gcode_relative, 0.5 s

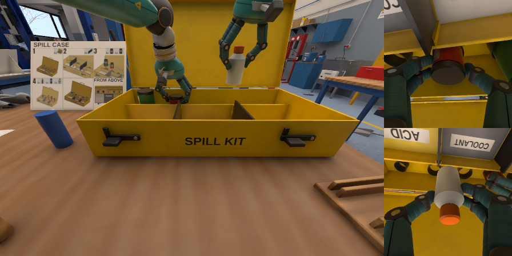R 598 -126 1048, 36 7 -93, -17 99 0, 36, tips 0 -26 145, 12 27 147, -12 26 147. L 658 58 923, 37 -8 -93, 21 98 0, 44, tips 0 32 145, 12 -29 146, -12 -29 146. Base. Head 0 30. Camera 198 0 1065, 87 0 -50, 0 -100 0

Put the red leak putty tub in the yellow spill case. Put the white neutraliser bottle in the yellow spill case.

T1 G91 G1 X0.0 Y0.0 Z0.0 A0.0 B0.0 C0.0 S20.6
T2 G91 G1 X-0.1 Y0.8 Z2.2 A0.0 B0.0 C0.0 S63.7
T2 M100 (thumb) 0.0 11.3 0.5
T2 M100 (index) 0.0 -12.1 0.5
T2 M100 (middle) 0.0 -13.2 0.5
